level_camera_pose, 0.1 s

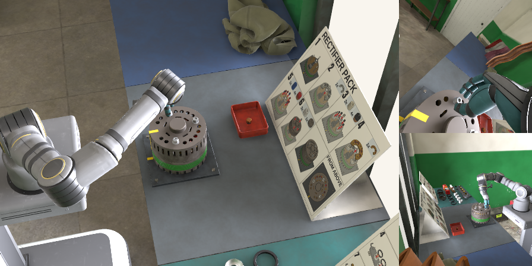R -105 1134 1048, 0 100 0, -1 0 100, 21, tips 13 23 104, 20 56 105, 5 57 106. Base. Camera 1279, -2 76 65, 100 2 0
R474783512500600500499500600021t500500500i500500500m500500500 B500500500

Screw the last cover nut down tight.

R474783512500600500449500586022
